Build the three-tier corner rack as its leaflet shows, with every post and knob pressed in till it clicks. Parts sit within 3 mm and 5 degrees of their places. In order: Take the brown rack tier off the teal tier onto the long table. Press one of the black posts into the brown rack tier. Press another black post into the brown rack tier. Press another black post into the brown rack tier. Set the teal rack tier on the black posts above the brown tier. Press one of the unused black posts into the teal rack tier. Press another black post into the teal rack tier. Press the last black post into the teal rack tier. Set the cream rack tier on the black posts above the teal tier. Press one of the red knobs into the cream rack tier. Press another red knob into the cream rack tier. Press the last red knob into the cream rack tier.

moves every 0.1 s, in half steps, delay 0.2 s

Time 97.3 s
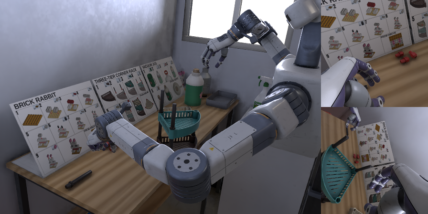C521 R562560541490594532403499474030t515524624i524569625m507569625r490541566l479539560e633530601 L461632476524590536584499446027t515475624i523432625m506432626r490460566l479461559e525592383

L443532489468496524500
L441534488470496524500
L444536488471496522500e483500537
L452538490474496519500
L470542495482498512500
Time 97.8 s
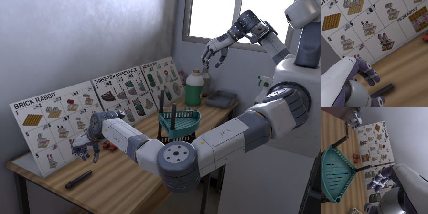C521 R562560541490594532403499474030t515524624i524569625m507569625r490541566l479539560e633530601 L445641472503599510586502450027t515474624i523432625m506432626r490460566l479461559e520593392

L488544497493498507500
L498528499
hold
hold
L500500500
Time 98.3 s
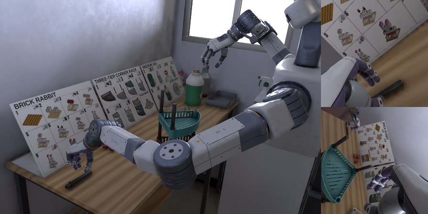C521 R562560541490594532403499474030t515524624i524569625m507569625r490541566l479539560e633530601 L439650470495600499587504451027t515474624i523432625m506432626r490460566l479461559e519595398

L500504500
L500518500
L503534499500502500500
L503540499
L500538500
L500530500
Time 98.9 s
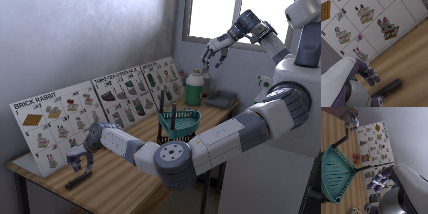C521 R562560541490594532403499474030t515524624i524569625m507569625r490541566l479539560e633530601 L439654470495600499587504451027t515474624i523432625m506432626r490460566l479461559e519596398

L500522500
L500510500
hold
hold
hold
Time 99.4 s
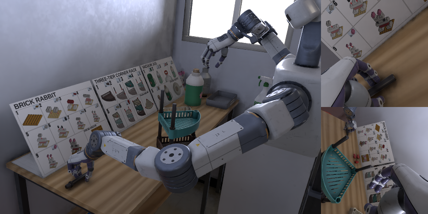C521 R562560541490594532403499474030t515524624i524569625m507569625r490541566l479539560e633530601 L439660470495600499587504450027t515474624i523432625m506432626r490460566l479461559e520599400

Lt500496500i500504500m501506500
hold
Lt500495500i500504500m500506500
Lt500495500i500505500m500506500
Lt500495500m500506500
Lt500494500i500505500m500506500
